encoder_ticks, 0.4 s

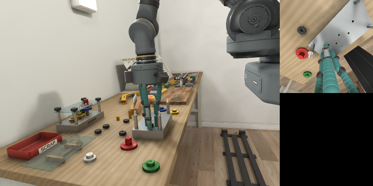R joints -44 50 30 132 -5 21 -11, 450 84 843, 0 0 -100, 0 -100 0, 22. Torso joints 742. Base. Camera 268 638 1062, 35 -92 -19, -94 -34 -8
1544,2615,2391,3551,1996,2284,1919,22,742,0,0,2048

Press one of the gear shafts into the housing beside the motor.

1567,2585,2273,3540,1954,2433,1890,22,742,0,0,2048
